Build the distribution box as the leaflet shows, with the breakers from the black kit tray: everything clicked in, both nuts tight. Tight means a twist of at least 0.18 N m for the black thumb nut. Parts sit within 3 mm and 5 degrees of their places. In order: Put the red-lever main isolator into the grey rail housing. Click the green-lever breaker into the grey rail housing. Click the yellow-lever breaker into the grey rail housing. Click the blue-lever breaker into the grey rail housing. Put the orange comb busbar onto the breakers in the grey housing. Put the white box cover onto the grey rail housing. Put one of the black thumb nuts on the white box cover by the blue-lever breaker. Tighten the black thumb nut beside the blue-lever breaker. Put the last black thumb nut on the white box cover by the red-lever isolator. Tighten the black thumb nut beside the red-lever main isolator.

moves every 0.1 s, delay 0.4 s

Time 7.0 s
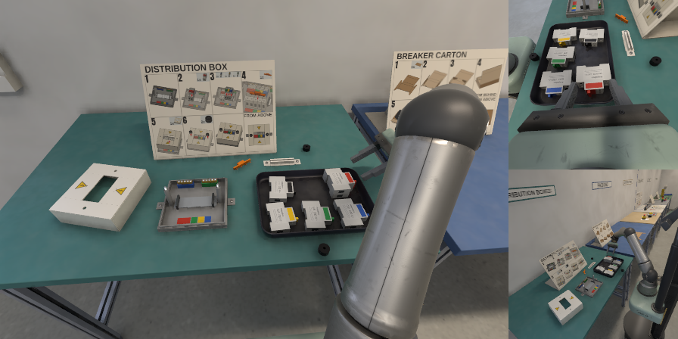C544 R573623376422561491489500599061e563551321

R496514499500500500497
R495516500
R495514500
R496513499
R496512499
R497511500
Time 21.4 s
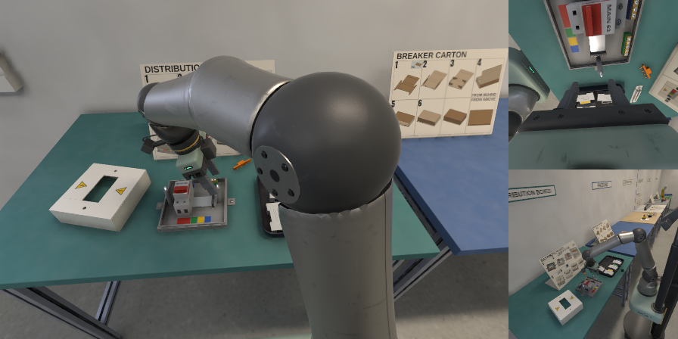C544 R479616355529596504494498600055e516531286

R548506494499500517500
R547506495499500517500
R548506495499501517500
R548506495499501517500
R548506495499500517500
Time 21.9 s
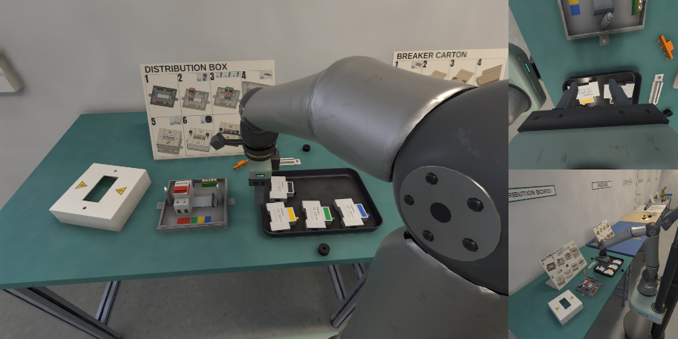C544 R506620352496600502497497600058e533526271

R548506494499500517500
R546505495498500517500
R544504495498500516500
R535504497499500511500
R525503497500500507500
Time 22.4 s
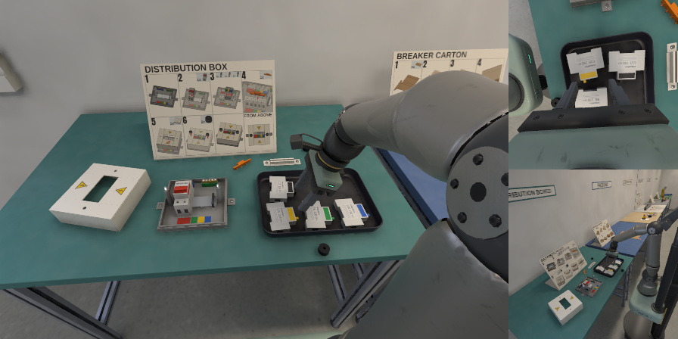C544 R532623349463593501499498600058e539526270

R512502498
hold
hold
hold
R499507500
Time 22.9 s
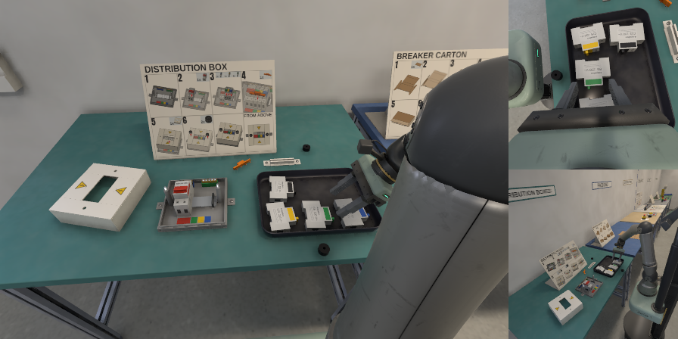C544 R553625347441581500499500600058e542529286

R498515501
R497517501
R497516500
R497514500
R497513500
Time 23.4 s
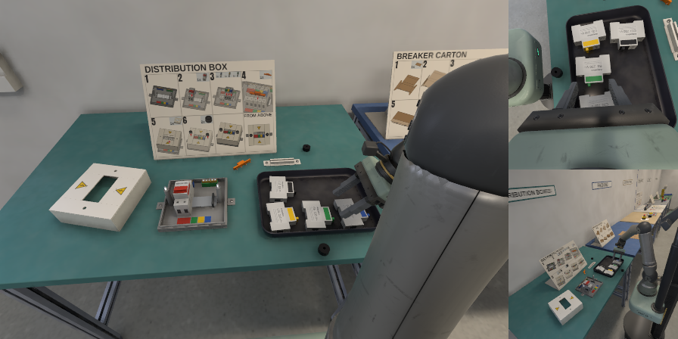C544 R554627347441581500499500600058e542529288

R497512500
R498510500
R499506500
R499503500
hold
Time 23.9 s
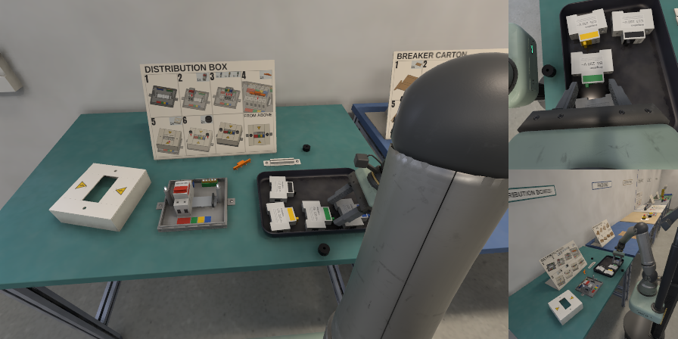C544 R552635347441581500499500600058e542531293

hold
R500500500499501500476
hold
R500500500500500500500
hold
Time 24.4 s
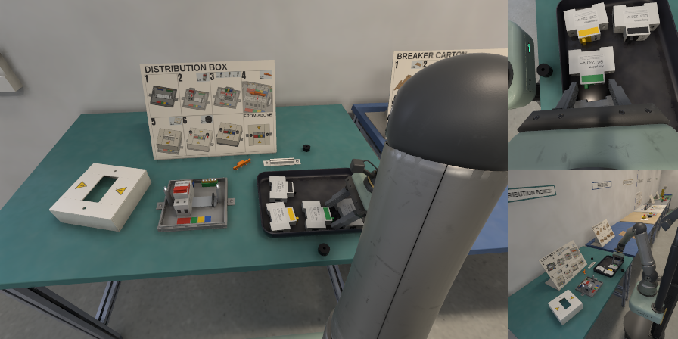C544 R552638347441581500499500600058e542531295

hold
hold
R500488500
R498476500500500498500
R492469501501500493500
R485467503501499488500
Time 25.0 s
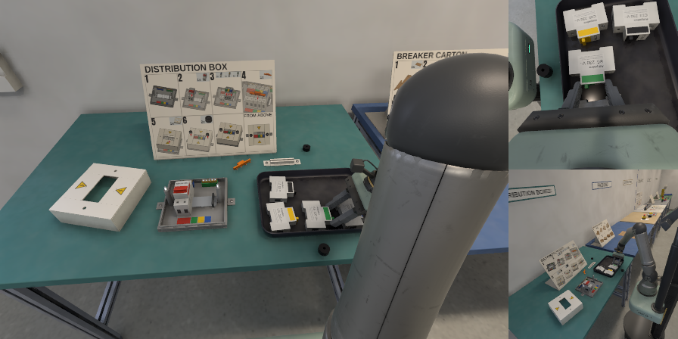C544 R551638347441581499500501600044e542531295

R477470503501499484500
R472476504502500483500
R468480504502499483500
R466482505501499483500
R465485505501500482500
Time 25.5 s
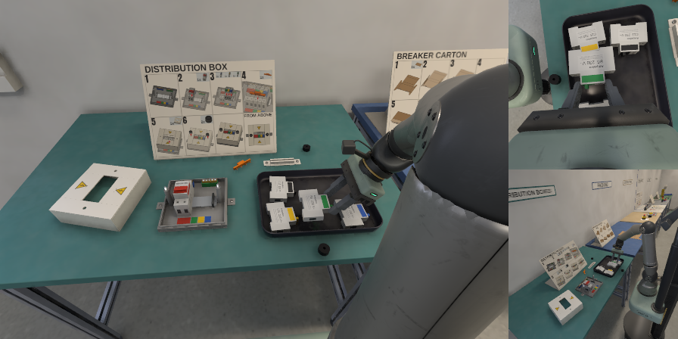C544 R547624348453588500499500600044e540527281

R464486505501500482500
R463487505501499483500
R463489506501499483500
R464490505501500482500
R463489505501500482500
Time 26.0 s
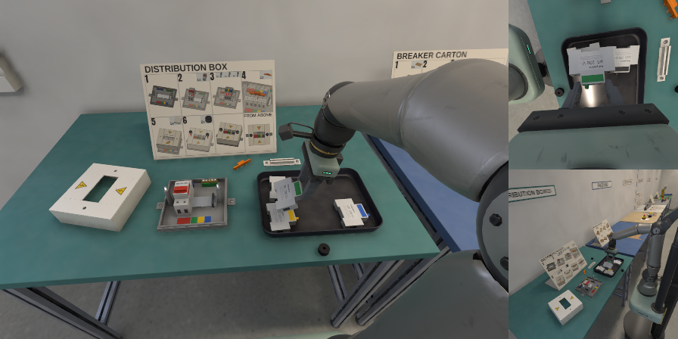C544 R529614350486599502497497600044e539525264

R463489505501500482500
R463490505500499482500
R463489505500499482500
R463489505500500483500
R463489505501500483500
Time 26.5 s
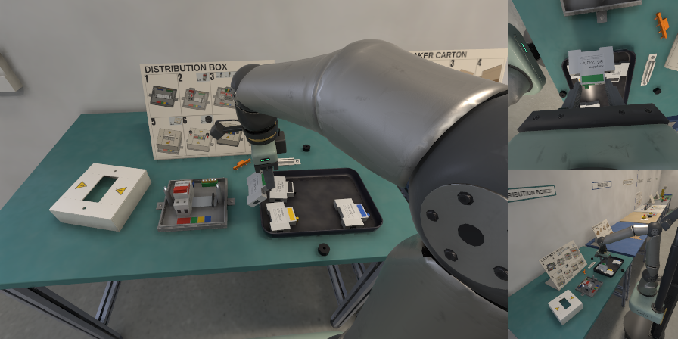C544 R510609353517599504495496600044e533526270

R462489505501499482500e459516527
R462490505500499481500
R462492505500500481500
R462497505500500482500
R463503505500499483500
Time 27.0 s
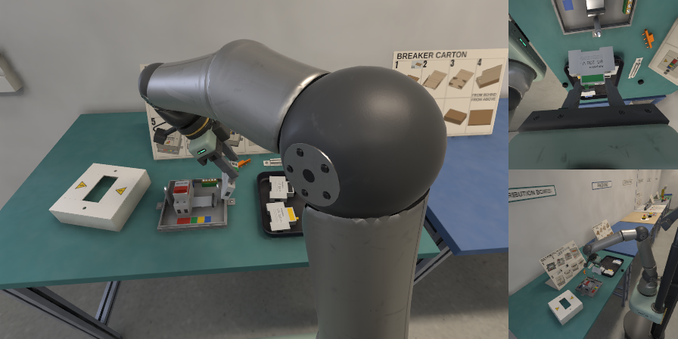C544 R488602356552585506493497600044e518530285

R469517504500499487500
R476528503500500491500
R487529502
R496524501
R501512500
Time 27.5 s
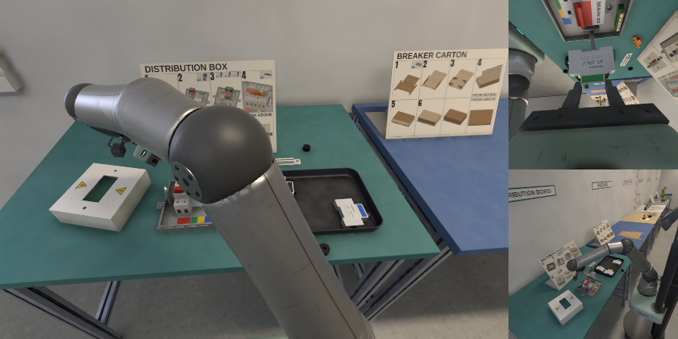C544 R467600358577564506492500600044e493544298

R500504500
hold
hold
R498506500500500499500
R496511499501501499500
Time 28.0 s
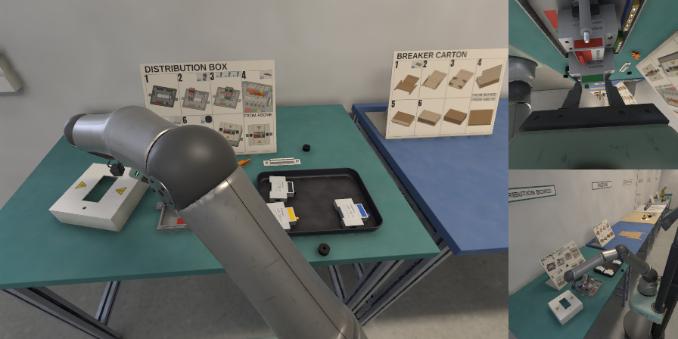C544 R462612359580559506492500600044e484552302

R495511499
R496509499
R498510500
R500510500
R500510500
R500509500
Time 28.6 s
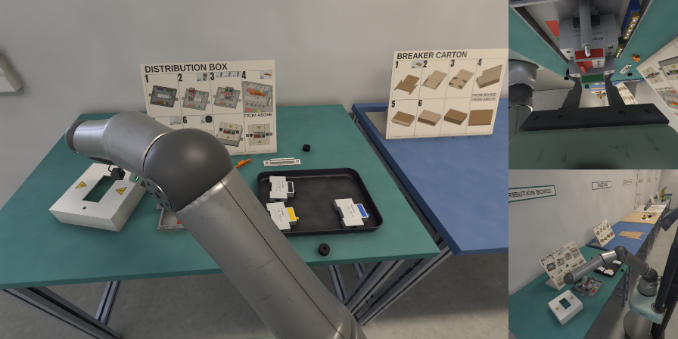C544 R460615358581558506493499600044e482554303

hold
hold
hold
R499501500500500500510
R499501500500500500509
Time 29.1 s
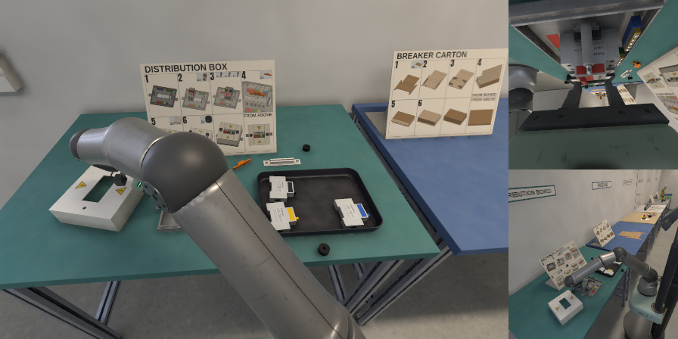C544 R460621358581559506493499600044e481556304

hold
hold
R502502500
R504507500
R503510500
R501511500
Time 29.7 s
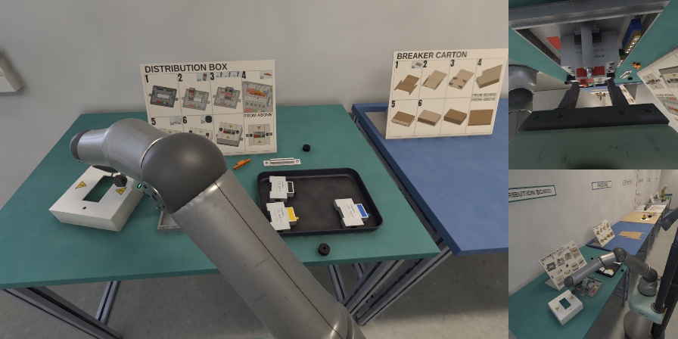C544 R460621358581559506493499600053e481556304

R501511500
R500510500
R500512500
hold
R500506500
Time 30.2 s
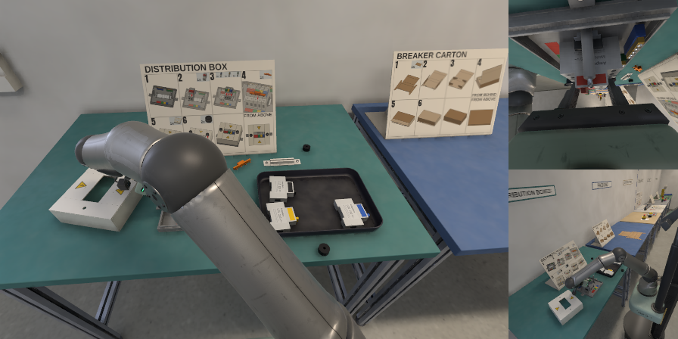C544 R461625358581559506493499600053e480557304

R500498501
R500486501
R501472500
R500474500
R500488500
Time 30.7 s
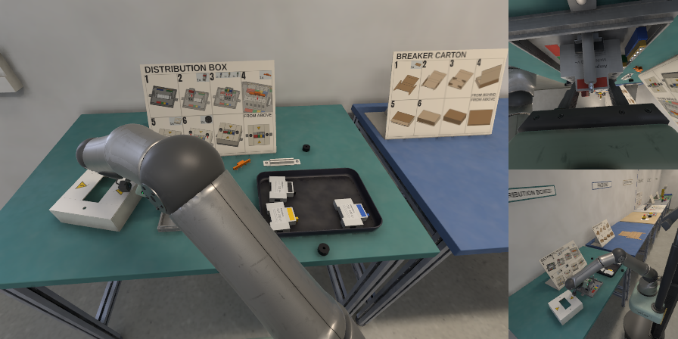C544 R461626358582557506493500600053e479557305

R500498500
hold
hold
R502493500499500504500
R507486499499500510500
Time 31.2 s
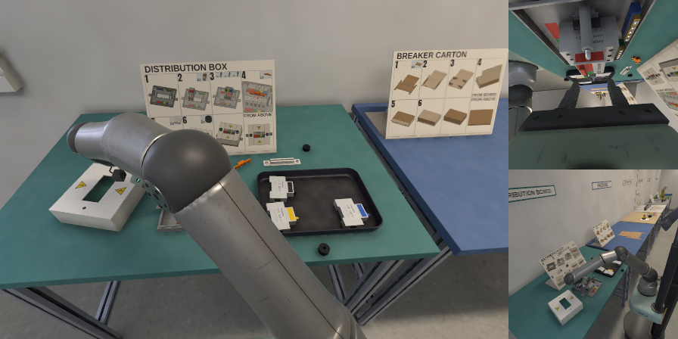C544 R461616358581559506493499600053e482554303

R516489497498500514500
R522497496498500516500
R524502496498500517500
R524504496497500518500
R525506497497500518500
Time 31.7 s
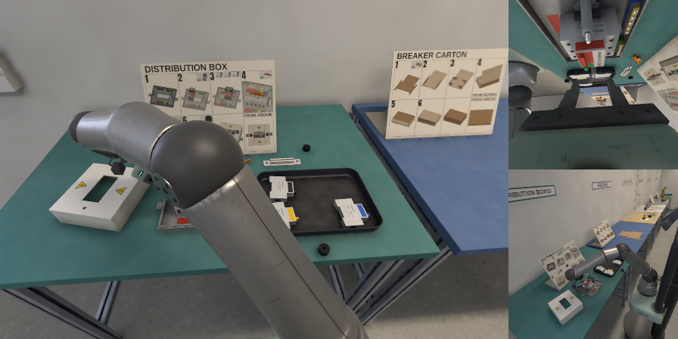C544 R462613358576564506493500600053e486550301

R525506496498500518503
R524507496498500518500
R524507496498500518500
R524507496498499518500
R524506496498499518500
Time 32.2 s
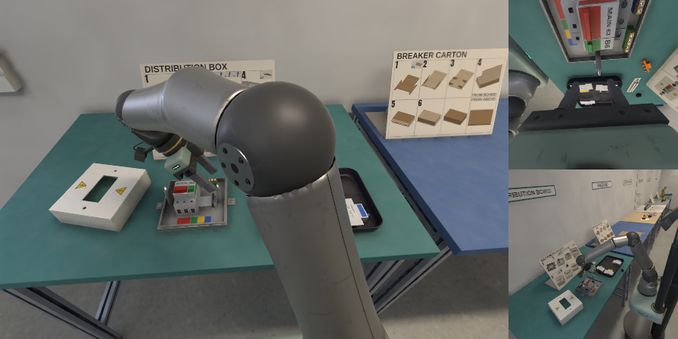C544 R477615356549587502492502600053e506536294

R523506496498500517500
R523505496498500517500
R524505496498500518500
R524505496498500518500
R524505496498500517500
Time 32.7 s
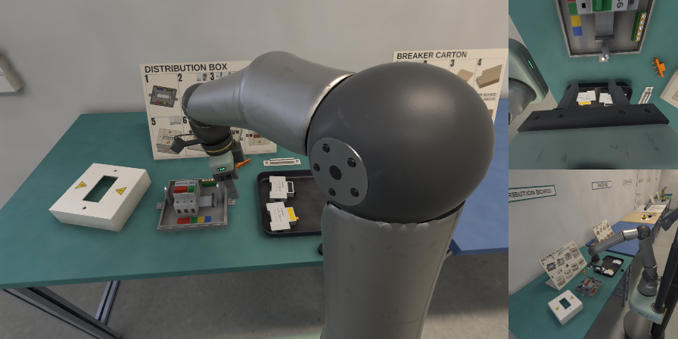C544 R490619354517599499490503599056e523529283

R524505497498499517503
R524504497499499518500
R524504496499500518500
R524504496498500517500
R524504496498500517500
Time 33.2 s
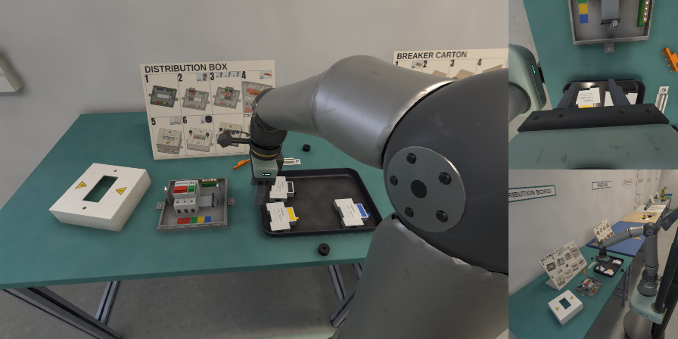C544 R502621352487599495489503599056e532526275

R524504496499500518500
R524503496499499518500
R524503497498499517500
R524503496498500516500
R523503496499500514500
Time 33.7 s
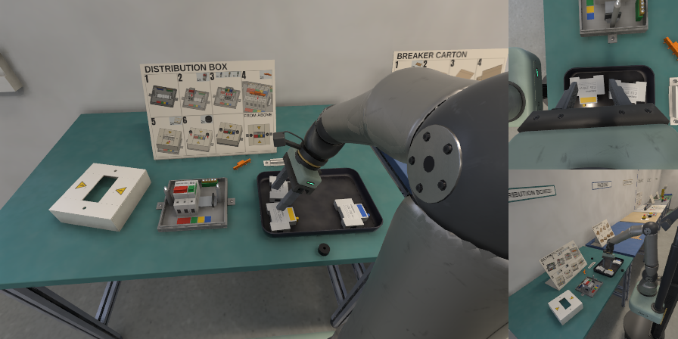C544 R515623350455589493488502599059e536526276

R519502497500500510500
R510502499500500505500
R503501500
hold
hold
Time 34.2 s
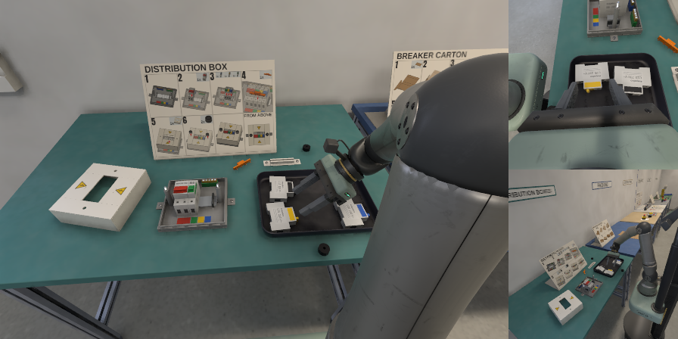C544 R529625348428569491487500599059e541529287

R498507499
R496514498499499500497
R496516498
R496516498
R496514499
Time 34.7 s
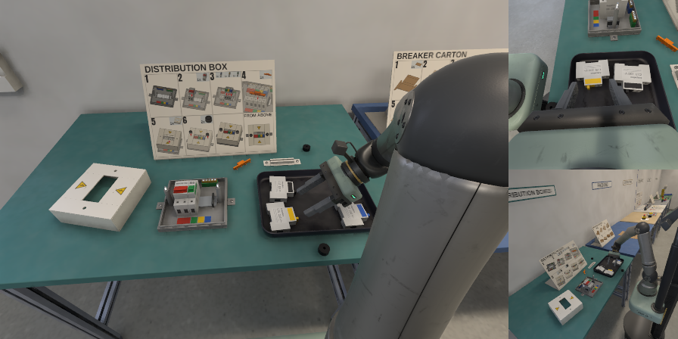C544 R531625348426567491487500599059e542530290

R496512500
R497511499
R497510499
R498506500
R499503500
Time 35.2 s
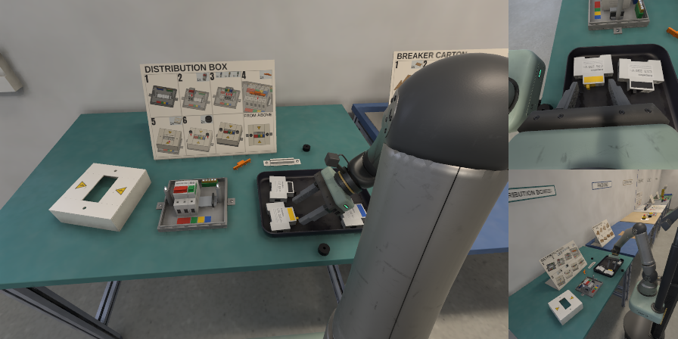C544 R529634347426567489486500599056e542531295

hold
hold
R500500500500501500478
hold
R500500500500500500500
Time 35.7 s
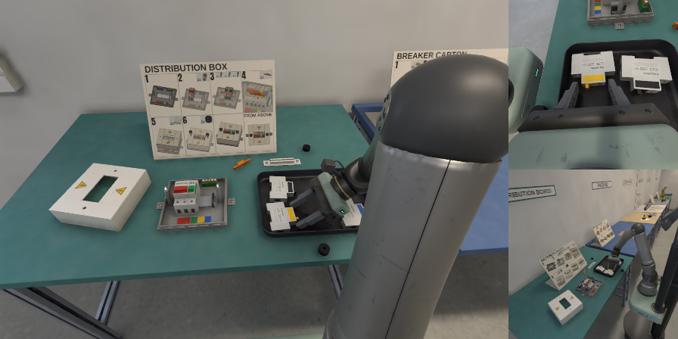C544 R528638346427567489486500599056e542532298

hold
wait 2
R500488500
R500476500500500499500
R499470500501500493500
R497469501501500487500
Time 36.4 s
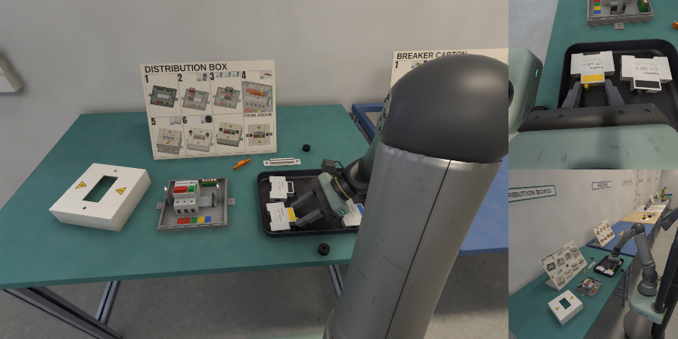C544 R528638346426567490487500599044e542532298

R493469502501500484500
R488472503501500483500
R483475504501500483500
R480478504502500483500
R478481505502500482500
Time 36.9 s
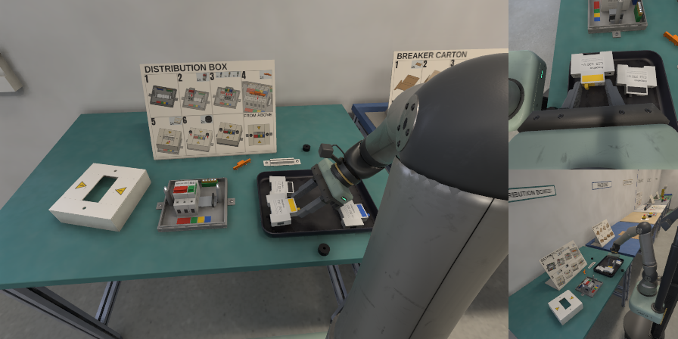C544 R527626347434575491487501599044e540528284

R476483505502500482500
R474486506502500483500
R473487505502501483500
R473488505502501482500
R473489505502500482500
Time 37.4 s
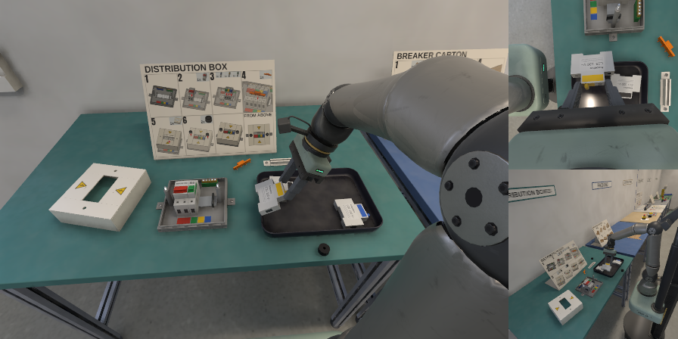C544 R518613349463593493487502599044e537525269

R472490506501500483500
R471491506502500483500
R471492506502500482500
R471491505502501482500
R471492505502501482500
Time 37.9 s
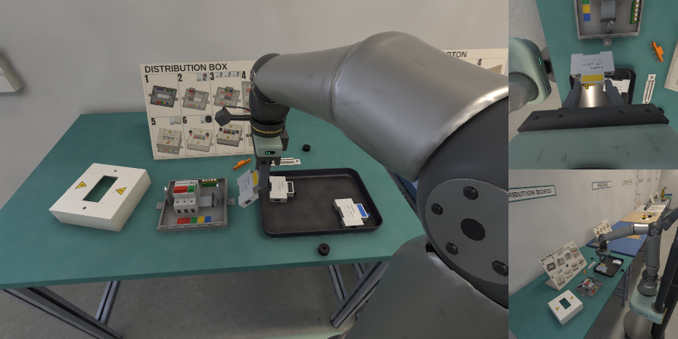C544 R503606351497600497489503599044e534526270

R471492505502500482500
R471494506502500482500
R471496506502500482500
R471500505503500482500
R472506505503500483500
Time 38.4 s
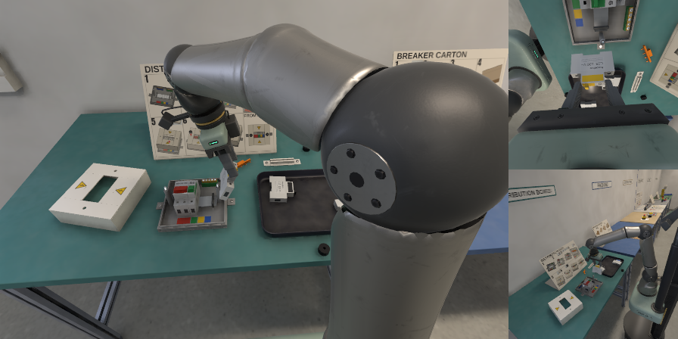C544 R487601354531595501491502600044e523529283

R475517504502500487500
R480527504501500492500
R489527502500500496500
R496522501
R500513500
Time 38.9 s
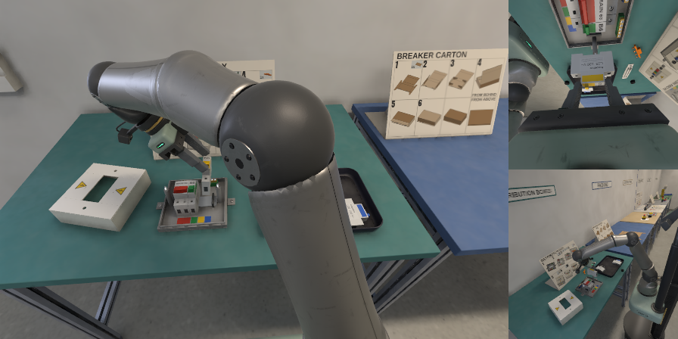C544 R471600358561579505492500600044e504538297

hold
hold
hold
R497506500
R495511501499500499500
